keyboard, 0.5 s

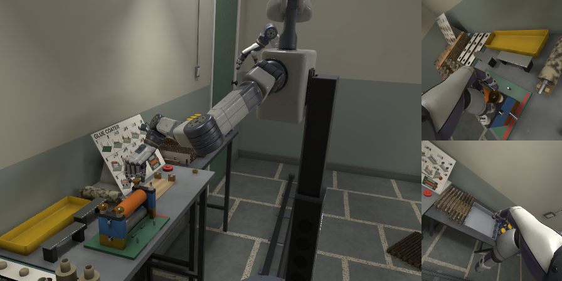R 209 185 1912, 0 100 0, -91 0 40, 96, tips 15 -12 123, 21 106 124, 4 106 125, -13 107 122, -28 104 102. L -259 540 1193, 0 100 0, 75 0 66, 11, tips 2 -29 125, 27 -66 126, 6 -44 70, -10 -42 62, -22 -40 57. Base. Camera 701, 1 30 95, 100 -4 0

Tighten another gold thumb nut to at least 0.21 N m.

L> x11 thumb 9 -16 -4 index -6 15 -4
